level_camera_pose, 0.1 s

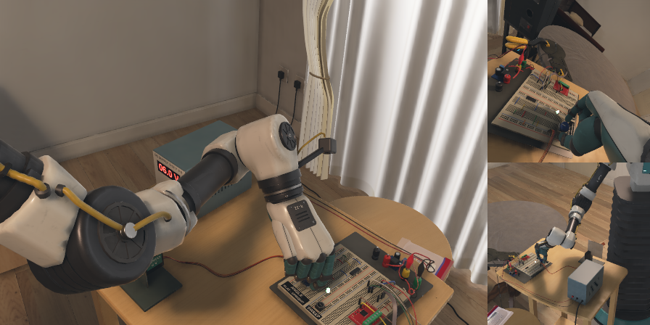R 107 552 499, 1 100 0, 50 -1 -87, 11, tips 14 28 124, 16 64 125, 6 45 63, -10 42 56, -22 42 51. Camera 594, 1 56 83, 100 -1 0
R527638375501600500550499413011t500500500i500500500m500500500r500500500l500500500

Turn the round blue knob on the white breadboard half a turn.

R527638375501600500564499423019t501494500i499505500m500499506r500498506l500498504
